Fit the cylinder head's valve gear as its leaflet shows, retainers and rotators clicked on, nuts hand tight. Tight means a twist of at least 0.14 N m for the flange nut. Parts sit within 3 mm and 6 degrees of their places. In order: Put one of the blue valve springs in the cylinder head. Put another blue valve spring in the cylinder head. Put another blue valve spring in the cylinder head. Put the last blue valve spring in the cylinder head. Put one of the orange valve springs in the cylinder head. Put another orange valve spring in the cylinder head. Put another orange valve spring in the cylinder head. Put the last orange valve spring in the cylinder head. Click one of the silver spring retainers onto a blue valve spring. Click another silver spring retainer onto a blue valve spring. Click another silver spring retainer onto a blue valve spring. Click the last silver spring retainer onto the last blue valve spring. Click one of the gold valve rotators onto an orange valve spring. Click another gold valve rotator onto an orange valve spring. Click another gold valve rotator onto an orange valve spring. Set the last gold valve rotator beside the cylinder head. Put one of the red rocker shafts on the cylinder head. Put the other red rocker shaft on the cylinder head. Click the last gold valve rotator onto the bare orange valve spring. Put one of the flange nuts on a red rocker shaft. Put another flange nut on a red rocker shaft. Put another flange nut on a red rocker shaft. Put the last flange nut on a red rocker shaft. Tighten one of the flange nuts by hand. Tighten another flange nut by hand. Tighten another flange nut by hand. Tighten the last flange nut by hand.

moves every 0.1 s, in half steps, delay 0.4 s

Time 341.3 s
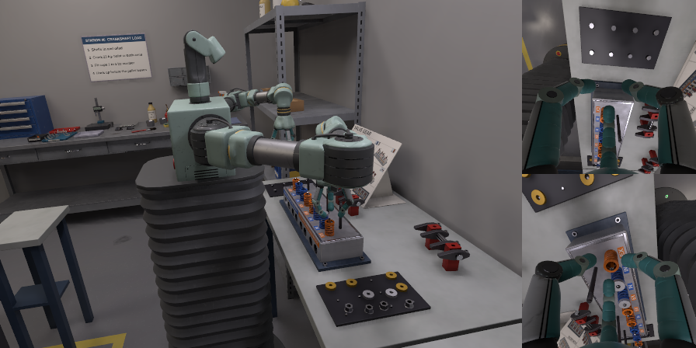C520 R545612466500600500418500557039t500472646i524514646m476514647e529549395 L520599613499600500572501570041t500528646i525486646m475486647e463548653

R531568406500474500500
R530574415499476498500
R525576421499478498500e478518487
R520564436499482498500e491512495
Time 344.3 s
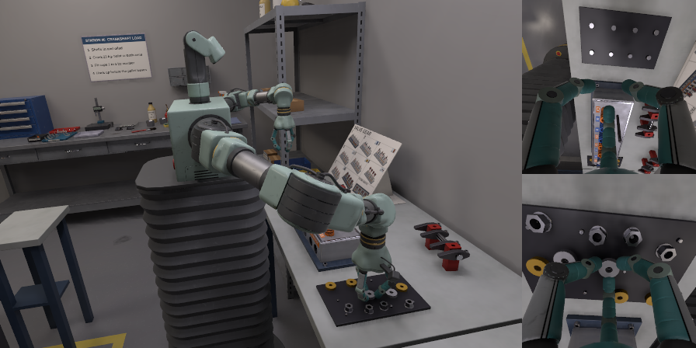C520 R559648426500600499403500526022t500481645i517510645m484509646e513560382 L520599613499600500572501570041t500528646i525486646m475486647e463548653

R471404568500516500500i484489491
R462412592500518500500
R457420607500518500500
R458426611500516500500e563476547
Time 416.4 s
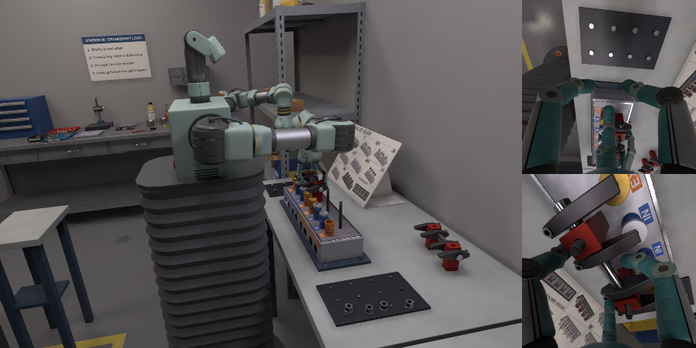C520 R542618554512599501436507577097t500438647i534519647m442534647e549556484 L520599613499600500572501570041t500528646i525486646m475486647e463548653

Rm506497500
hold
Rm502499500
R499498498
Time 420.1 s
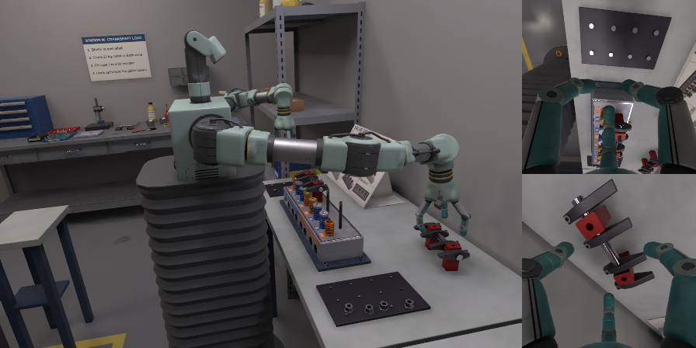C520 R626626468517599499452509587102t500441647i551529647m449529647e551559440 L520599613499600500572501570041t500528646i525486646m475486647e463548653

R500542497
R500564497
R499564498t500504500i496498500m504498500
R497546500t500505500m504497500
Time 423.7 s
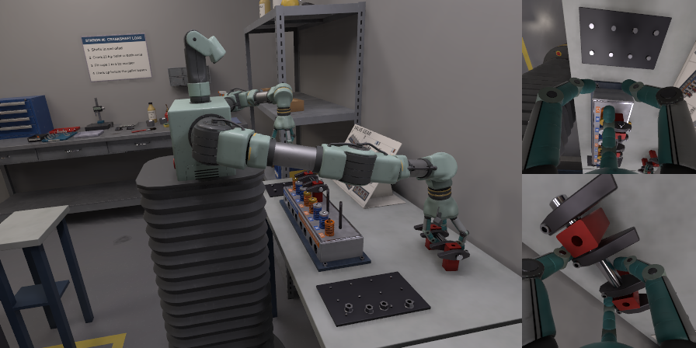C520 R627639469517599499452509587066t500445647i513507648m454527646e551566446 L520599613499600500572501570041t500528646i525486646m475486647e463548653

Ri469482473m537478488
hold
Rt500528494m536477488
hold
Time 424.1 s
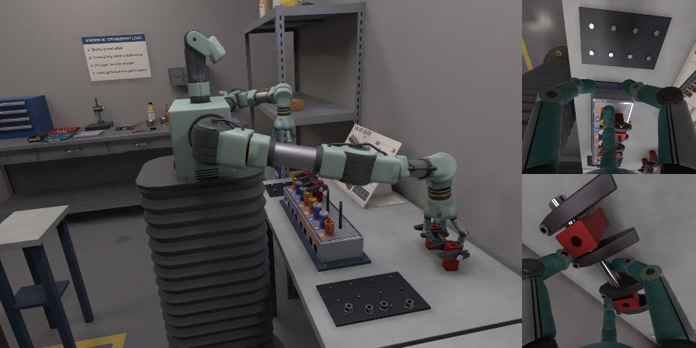C520 R627639468517599499452509587059t500450646i510506646m457526646e551567446 L520599613499600500572501570041t500528646i525486646m475486647e463548653

hold
hold
R493492498
R493490498
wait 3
R493488498
R493486498
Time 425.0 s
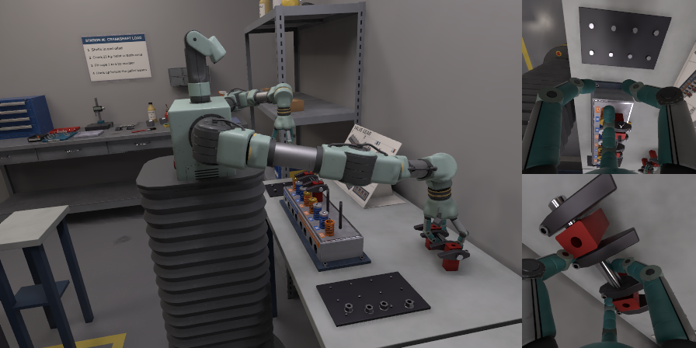C520 R627639468517599499452509587059t500450646i510506646m457526646e551566445 L521599613499600500572501570041t500528646i525486646m475486647e463548653

R494482500
R494476500
R494464500
R492450499
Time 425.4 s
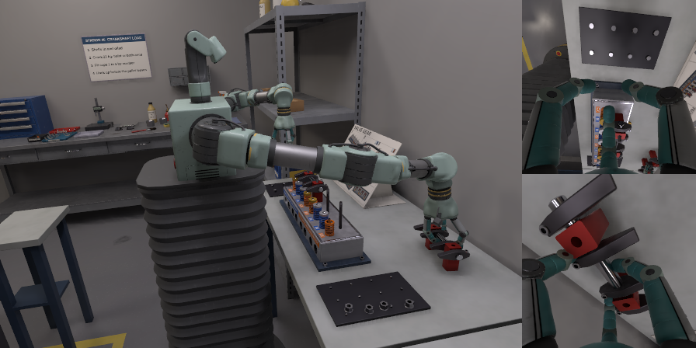C520 R627639468517599499452509587059t500450646i511506646m458526646e551566445 L521599613499600500572501570041t500528646i525486646m475486647e463548653

R480422504i469483474m535476488
R465402508500498500500
R440398516500496500500
R423404520500494500500
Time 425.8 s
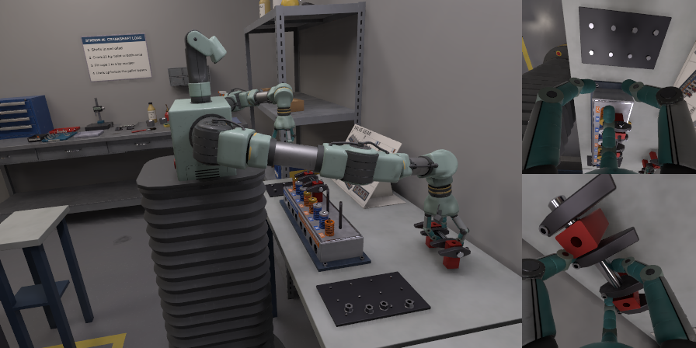C520 R627635468517599499452509587059t500450646i511506646m458526646e551564443 L521599613499600500572501570041t500528646i525486646m475486647e463548653

R411412525501494502500
R409410529501494502500
R408412530501492502500
R405412530501492502500
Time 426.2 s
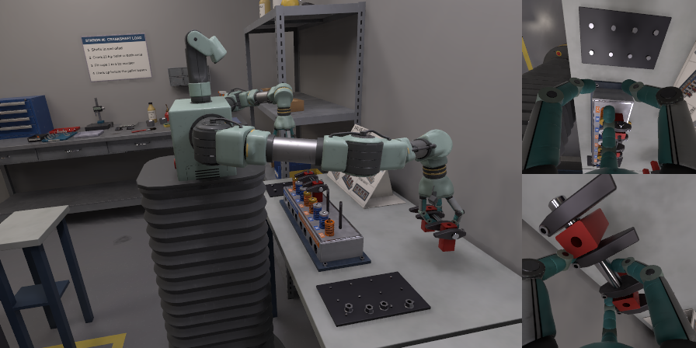C520 R619619471518598499450510586059t500450646i510506646m458526646e549554431 L521599613499600500572501570041t500528646i525486646m475486647e462548653

R404418531501492502500
R403422534501494502500
R400434540501492502500
R398444544501492502500
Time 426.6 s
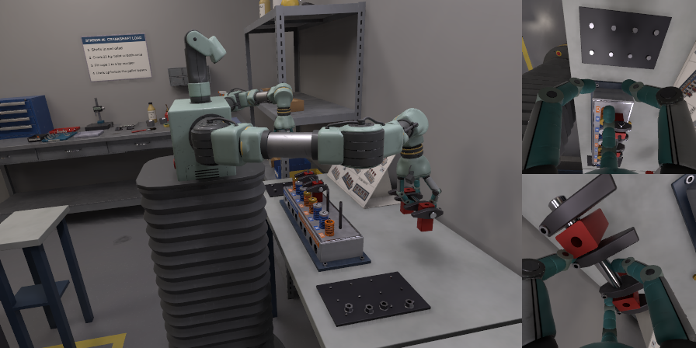C520 R603605476518598500447510584059t500450646i510506646m458526646e546545422 L521599613499600500572501570041t500528646i525486646m475486647e463548653

R394460548500492500500
R392470552498492501500
R390480553
R392486552501492502500
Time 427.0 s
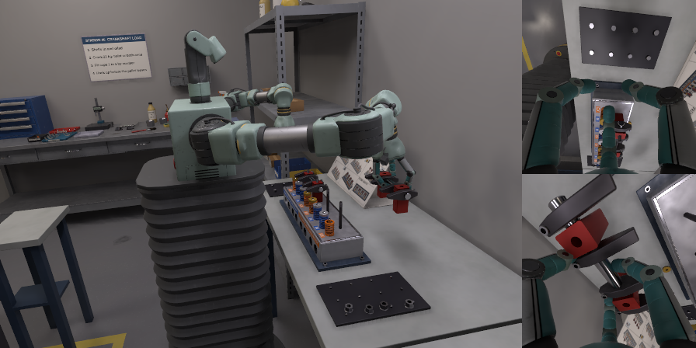C520 R586594483518598501443509582059t500450646i510506646m458526646e544539418 L520599613499600500572501570041t500528646i525486646m475486647e463548653

R395492549501494502500i469484475
R402494545501494502500
R420496536501496502500
R442496525501496502500
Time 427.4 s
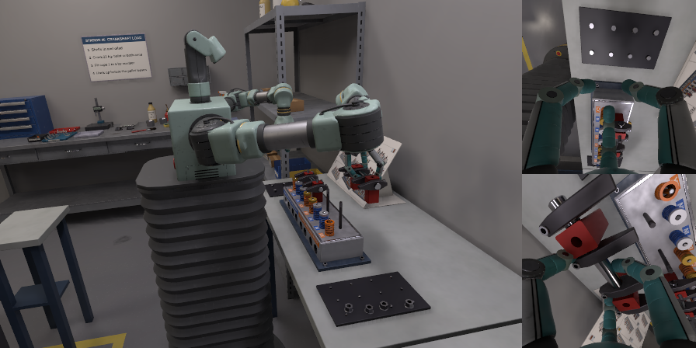C520 R567591492518598501440510579059t500450646i510506646m458526646e545536421 L520599613499600500572501570041t500528646i525486646m475486647e463548653

R468494511
hold
R496492498
hold
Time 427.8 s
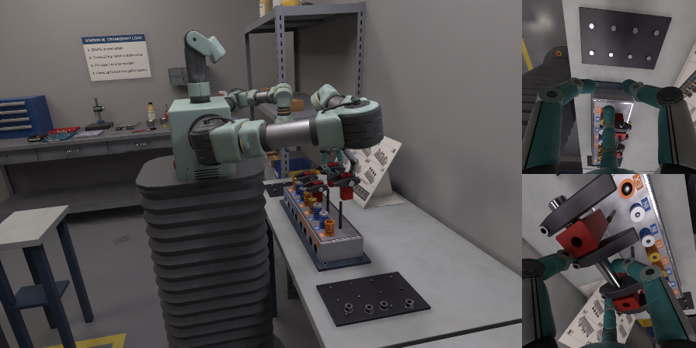C520 R552591499518598502437510577059t500450646i510506646m458526646e547537427 L520599613499600500572501570041t500528646i525486646m475486647e463548653

hold
hold
hold
R499494498
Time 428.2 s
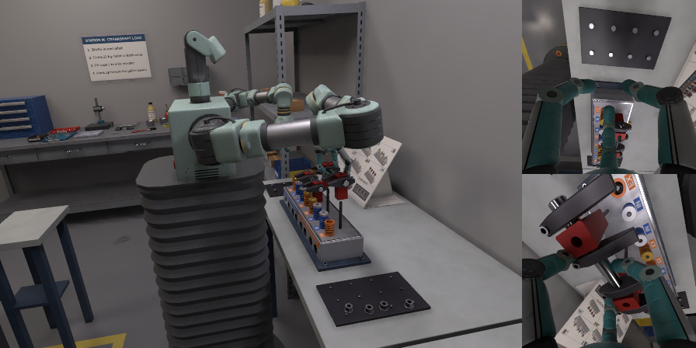C520 R551591500517599502437509577059t500450646i510506646m458526646e548537428 L521599613499600500572501570041t500528646i525486646m475486647e463548653

hold
hold
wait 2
R497494497500500503500m534475488
R497496497498500504500
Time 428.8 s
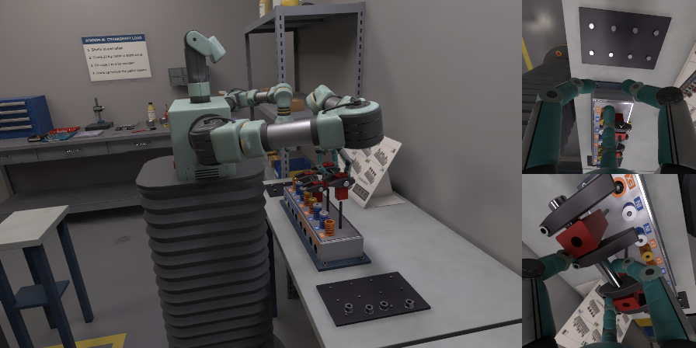C520 R551592500517599502437509577059t500450646i510506646m458526646e548537428 L520599613499600500572501570041t500528646i525486646m475486647e463548653

R497498497498500504500
R497498497
R497500497
R497502497
R497504497
R496504498
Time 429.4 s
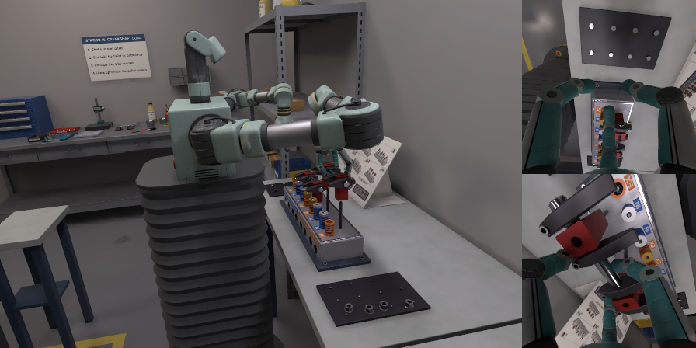C520 R551592500515599501437508577059t500450646i510506646m457526646e548538428 L520599613499600500572501570041t500528646i525486646m475486647e463548653

R496504498i470485476
R496504498
R499506498
R497506500
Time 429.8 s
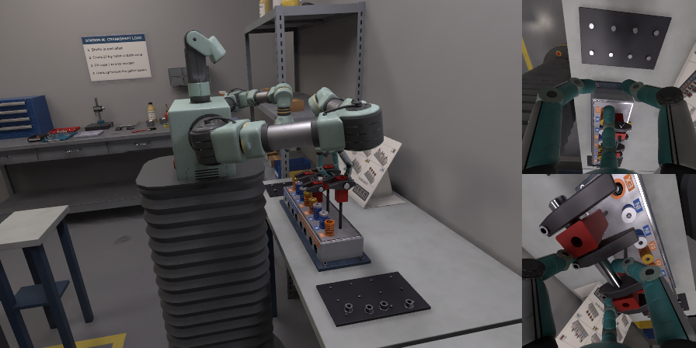C520 R551594500515599501437508577059t500450646i510506646m457526646e548539428 L520599613499600500572501570041t500528646i525486646m475486647e463548653

hold
R496496498
hold
R497492497500502500500
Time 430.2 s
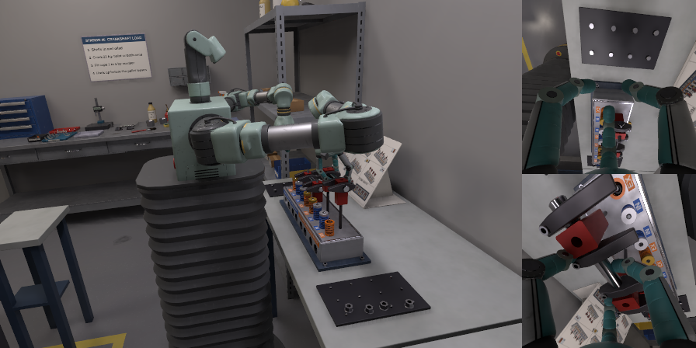C520 R551596500514599501437508577059t500450646i510506646m457526646e548541428 L520599613499600500572501570041t500528646i525486646m475486647e463548653

hold
R497494497
R499506498500500500500
R499522498
R497540497
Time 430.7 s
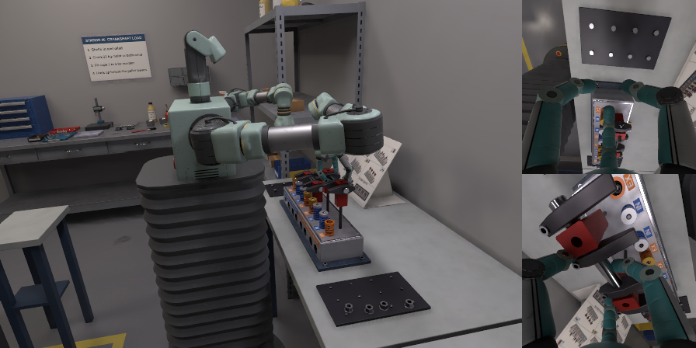C520 R551597500514599501437508577059t500450646i510506646m457526646e548541429 L520599613499600500572501570041t500528646i525486646m475486647e463548653

R496548495
R496552495
R497550497
R497548497
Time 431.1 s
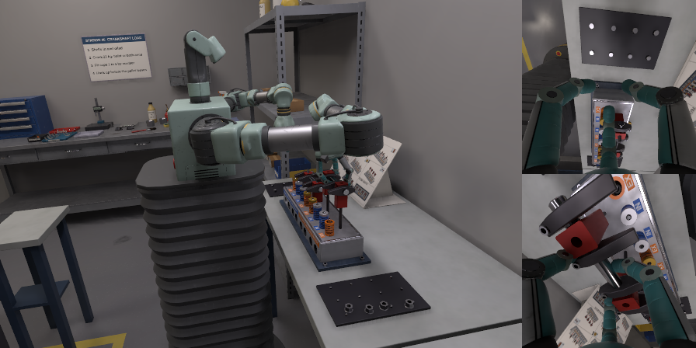C520 R551600500514599501437508577059t500450646i510506646m457526646e549544429 L520599613499600500572501570041t500528646i525486646m475486647e463548653

R497544497
R497534497
R497528497t500521497i476488484m527481493
R497514497t500507499i491496495m510493499
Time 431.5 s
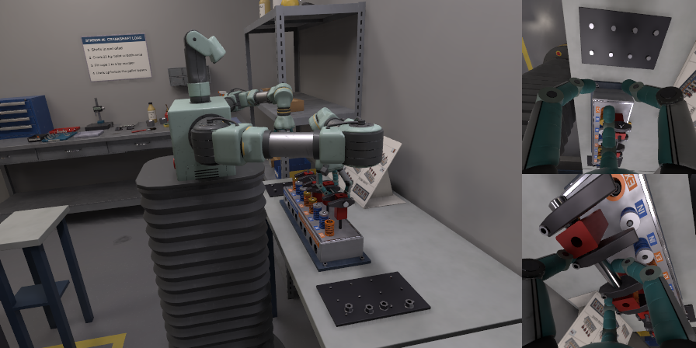C520 R551611500514599501437508577059t500450646i510506646m457526646e549551429 L520599613499600500572501570041t500528646i525486646m475486647e463548653

Rt500499500i501500500m499500500
Rt500498500i502501500m498501500
R497500497t500497500i502501499m498501500
Rt500496500i503502499m497501500
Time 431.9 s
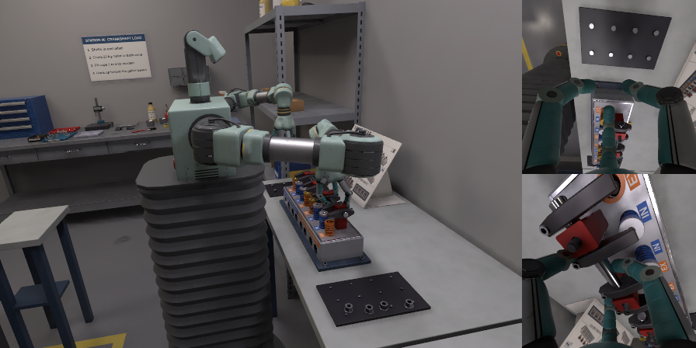C520 R551618500514599501437508577059t500450646i510507646m457527646e548555428 L520599613499600500572501570041t500528646i525486646m475486647e463548653

Rt500488500i518510500m490505500
Rt500486500i528516500m486507500
Rt500492500i531518500m491504500
Rt500500501i524513500m499500500
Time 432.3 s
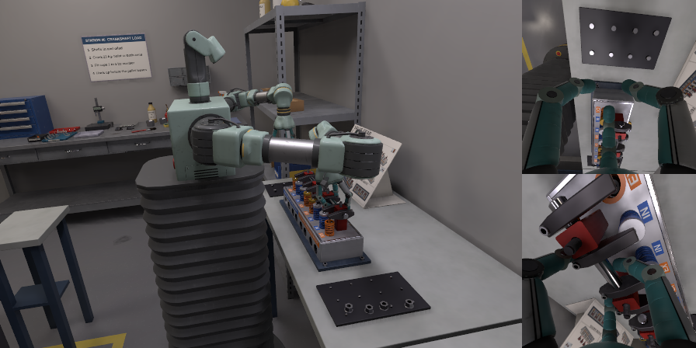C520 R551619500514599501437508577065t500447646i512508646m454528646e548555428 L520599613499600500572501570041t500528646i525486646m475486647e463548653

Rt500505500m504497500
Rt500512500i496497500m505497500 L506496492500502500500
Ri496498500m505497500 L520498480500506500500
R499496498t500506500i496498500m505497500 L544498463500510500500
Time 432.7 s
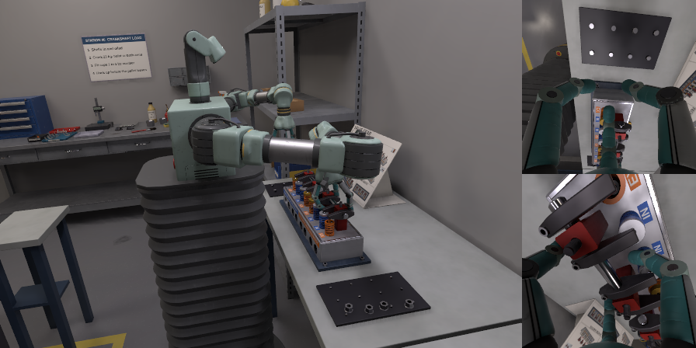C520 R551619499514599501437508577104t500434646i541524647m443534646e548555428 L520599613499600500572501570041t500528646i525486646m475486647e463548653

Rt500501500i496498500m505497500 L569498445500516500500
Rm505497500 L587500429500520500500
Rt500501500i496498500m505497500 L596500422502524499500
R497498497t500503500i496498500m505497500 L598504420502524499500
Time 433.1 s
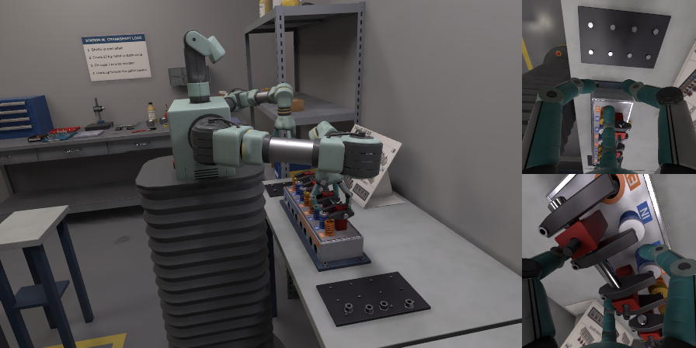C520 R551619500514599501437508577094t500445646i544525647m448530646e549555429 L523599611499600500573501568041t500528646i525486646m475486647e468548652

Rt500504500i496497500m501499500 L592506420502524499500
Rt500505500i496497500 L583510415499524498500
Rt500500501i496497500 L575518406499524498500
Ri495498499 L566528398499526498500
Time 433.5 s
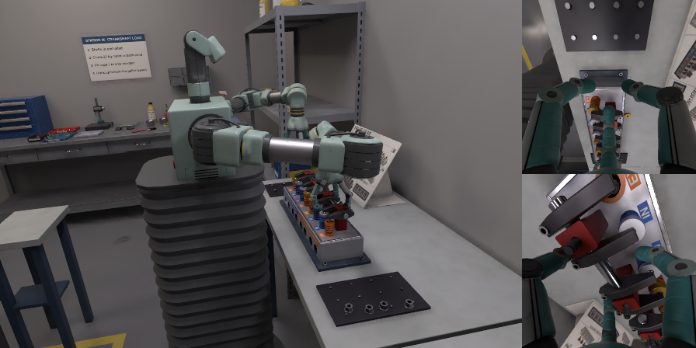C520 R551618500514599501437508577087t500446646i540523647m454527646e549555429 L539600600499600500581501559041t500528646i525486646m475486647e488548644

Ri495498500 L555538391502526499500
Rt500500499i495498500 L545544389500524497500
Rt500499499i496498500 L535548387500524497500
Ri496497500 L528552387499524498500
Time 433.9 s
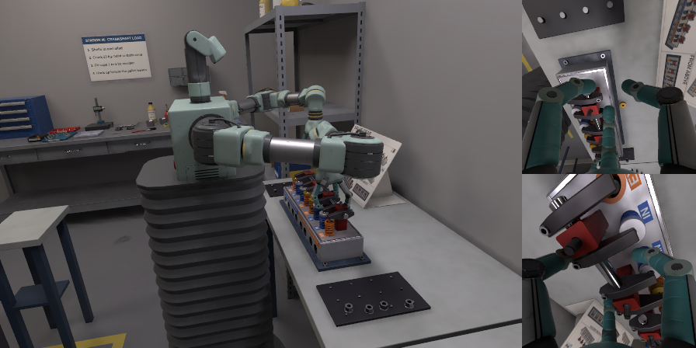C520 R551618500514599501437508577082t500448647i536520647m453527646e549555429 L554602584499600500589501546041t500528646i525486646m475486647e505549631

Ri496497500 L524556391500524500500
Ri496497500 L523562400500520500500
Ri496498500 L518572412499518498500
Ri496498500 L510586429499514498500
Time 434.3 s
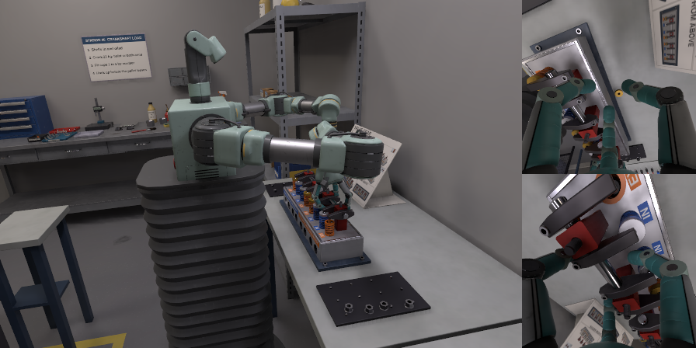C520 R551618500514599501437508577079t500447646i530518647m453527646e549555429 L563611564499600500595501531041t500528646i525486646m475486647e518554616

Ri496498500m501499500 L502598446
Ri496498500 L498596463
Ri496498500 L495580475
Ri496498500 L496554485
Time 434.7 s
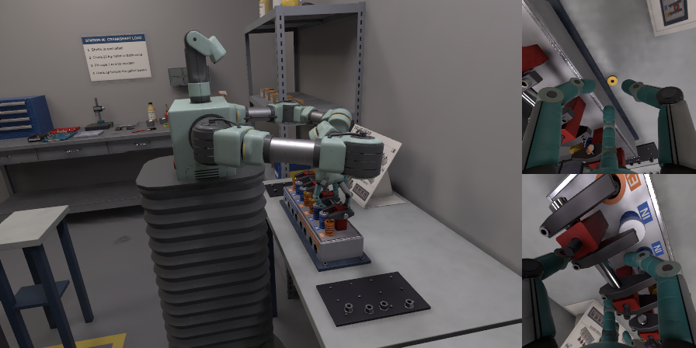C520 R551619499514599501437508577076t500446646i525515647m453528646e549555429 L567623547499600500598501519041t500528646i525486646m475486647e525562602

Ri496497500
Ri496497500
Ri496497500
Ri495498500
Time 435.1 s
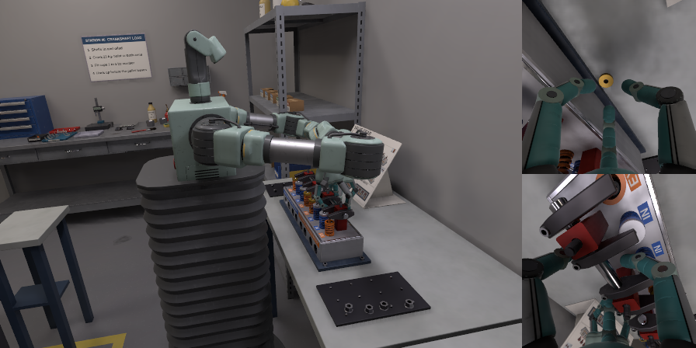C520 R551619499514599501437508577073t500446646i521512647m453528646e549555429 L567640540499600500599501517041t500528646i525486646m475486647e526572596

Ri495498500
Ri495498500
Ri495497500 L497498500
Ri495497500
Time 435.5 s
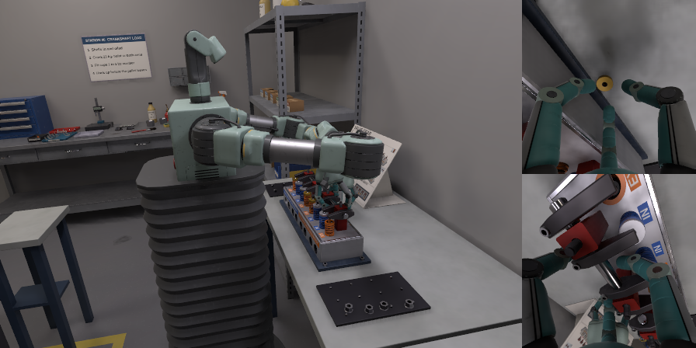C520 R551618499514599501437508577069t500446646i516509647m453528646e549555429 L567642540499600500599501517041t500528646i525486646m475486647e526573596

Rt500501500i499499499
Rt500512499i488493492m514491499
Rt500523497i477486482m529483495
Rt500531493i468482472m539477488
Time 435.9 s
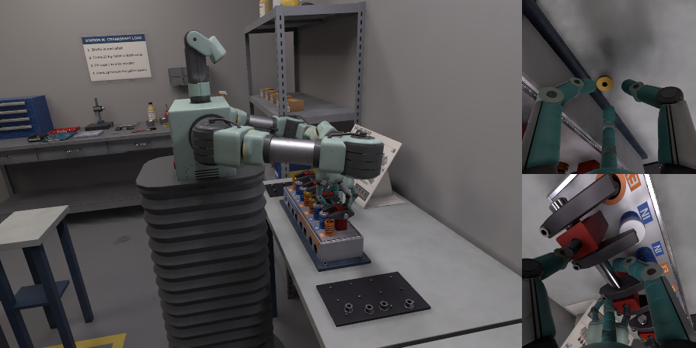C520 R551619499514599501437508577065t500446646i511507647m453528646e549555429 L567642540499600500599501517041t500528646i525486646m475486647e526573596

hold
Rt500528494
hold
hold
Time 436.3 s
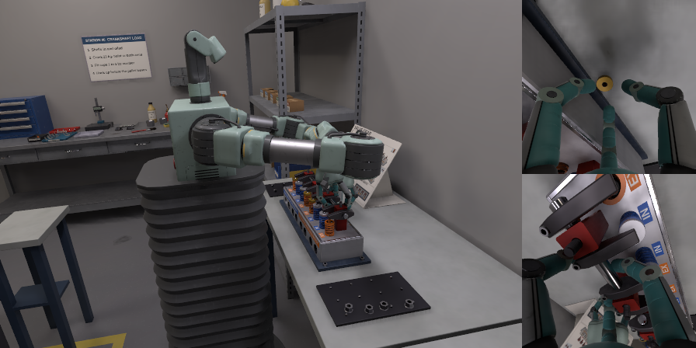C520 R551619499514599501437508577058t500452646i509506646m456527646e549555429 L567642539499600500599501517041t500528646i525486646m475486647e526573596

hold
R496494501 L497496503
L498496504
R497494503
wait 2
L494512500i499501501m501500500
L493528498t500498499i497502499m505503498
L490546498500502500500t500501500i501500500m501500500
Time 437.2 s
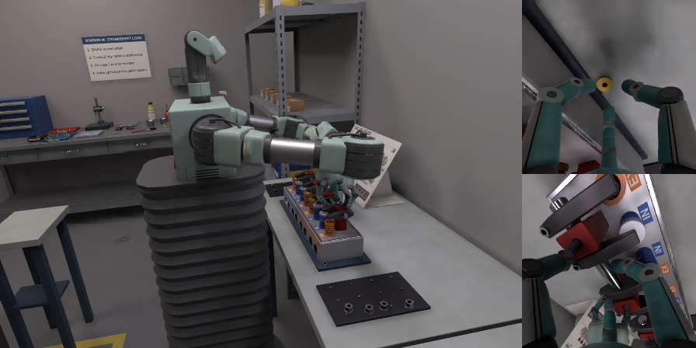C520 R551619499514599501437508577058t500452646i509506646m456527646e549555429 L567642540499600500599501517041t500528646i525486646m475486647e526572596

L493548498t500497500i496502499m504503499
L494536500t500499501i498501501m501501501
L496516501t500490501i491505501m508505501
Lt500498499i498501499m503501499
L497498503t500492497i489506495m511506495
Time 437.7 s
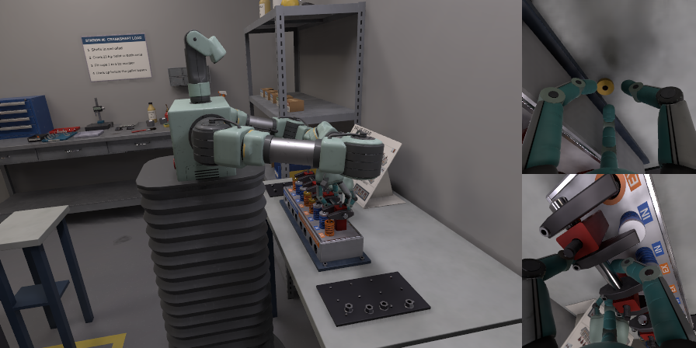C520 R551619499514599501437508577058t500452646i509506646m456527646e549556429 L567647539499600500599501516038t500527646i524486646m478487646e525577595

Lt500489494i483509490m518509490
Lt500487494i483510490m517510490
Lm516508491
Lt500489495i484509491
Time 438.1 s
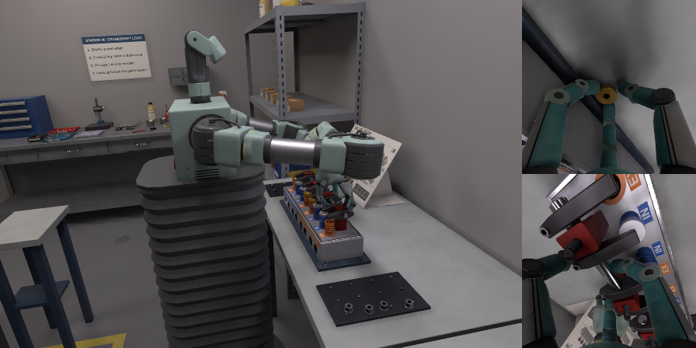C520 R551619499514599501437508577058t500452646i509506646m456527646e549556429 L566651539499600500599501516028t500521646i520489647m481490647e524578595

R496492501 Lm515507492
R496490501 L498492501
R497484503 L500490500
R498478501 L500484500
